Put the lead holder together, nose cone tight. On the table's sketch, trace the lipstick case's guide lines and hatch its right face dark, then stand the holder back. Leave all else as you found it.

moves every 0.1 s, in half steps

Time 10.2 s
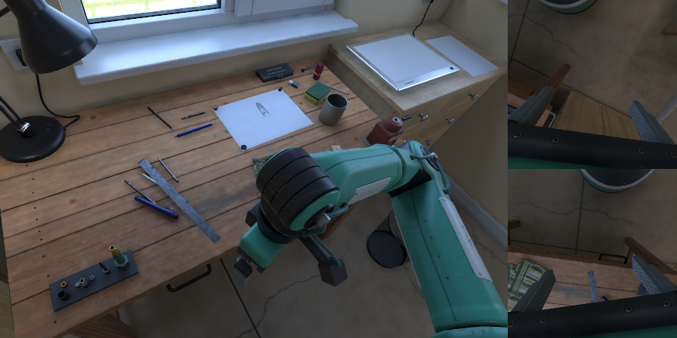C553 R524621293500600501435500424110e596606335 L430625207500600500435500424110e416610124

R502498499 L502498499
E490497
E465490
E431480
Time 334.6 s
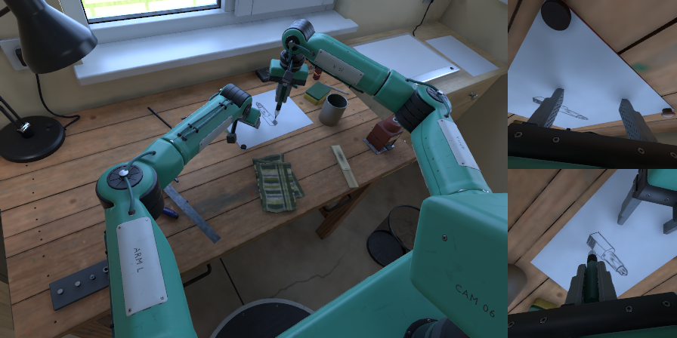C553 R545653434500600500400500502014e624607386 L519672426522582553408500538079e463619316

R485498481
R492500485
R498502490
R499506496
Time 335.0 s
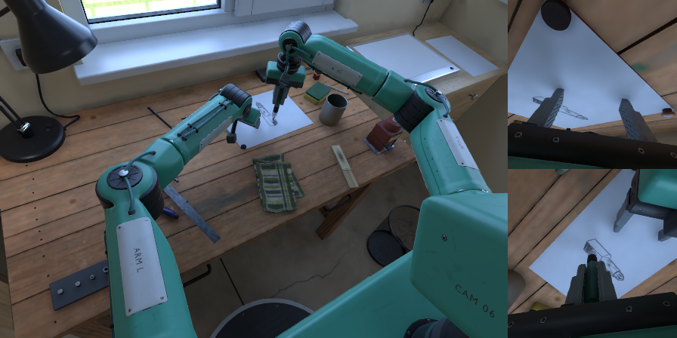C553 R543653431500600500400500502014e624608386 L519672426522582553408500538079e463619316

hold
R502504500
R505504505
R507504507
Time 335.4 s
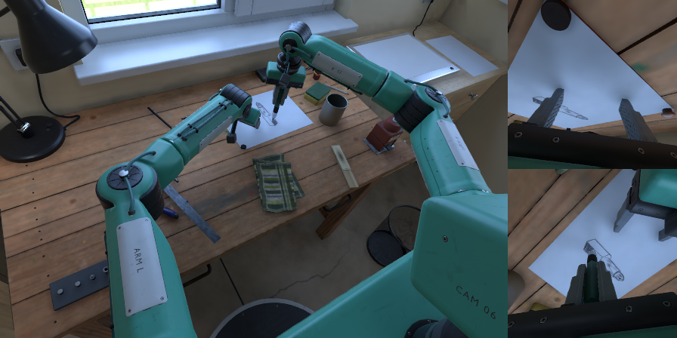C553 R543653431500600500400500502014e624608386 L519672426522582553408500538079e463619316

R507504507
R507504507
R507504509
R507504509
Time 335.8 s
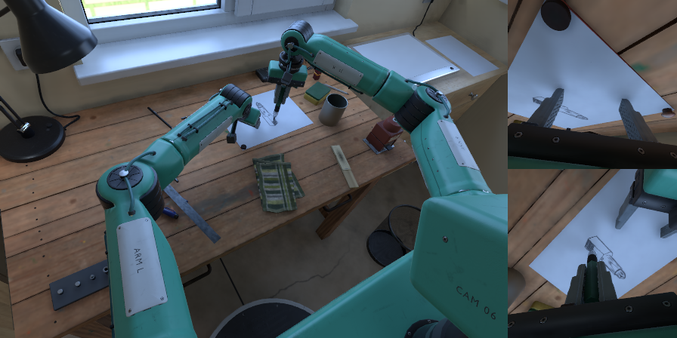C553 R544653433499600499400499502014e624608386 L519672426522582553408500538079e463619316

R509504509
R509504509
hold
hold
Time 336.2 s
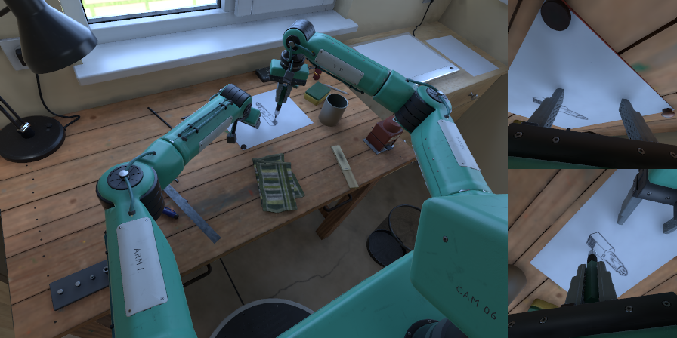C553 R545653434499600500400499502014e624608386 L519672426522582553408500538079e463619316

R500498498
R499494496
R490492488
R483494481
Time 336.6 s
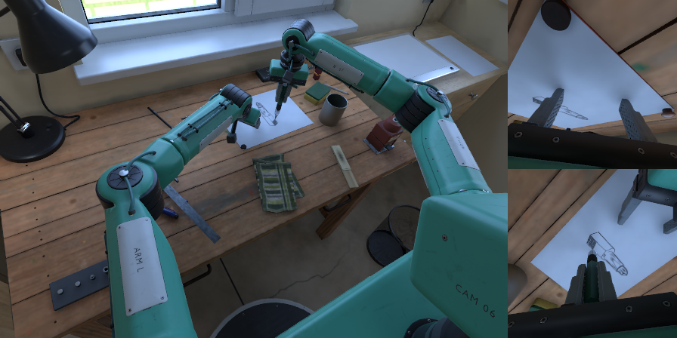C553 R545653433500600500400500502014e624607386 L519672426522582553408500538079e463619316

R485498481
R492502487
R497504493
R501506496
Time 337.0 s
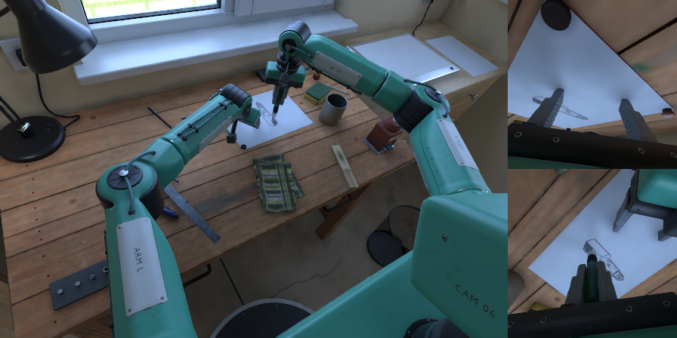C553 R542653431500600500400500502014e623608386 L519672426522582553408500538079e463619316

hold
R502504500
R503504505
R505504507
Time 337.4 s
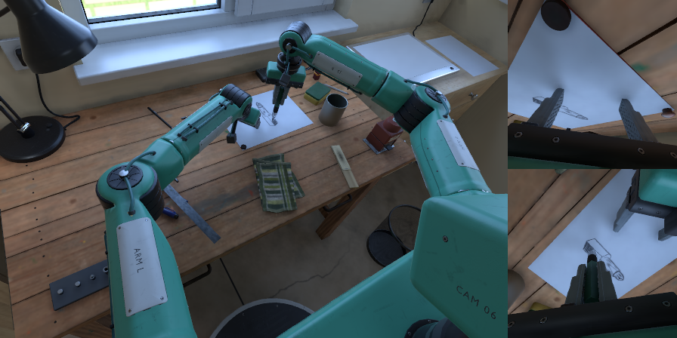C553 R543653431500600500400500502014e624608386 L519672426522582553408500538079e463619316

R507504507
R509504507
R509504509
R509504509
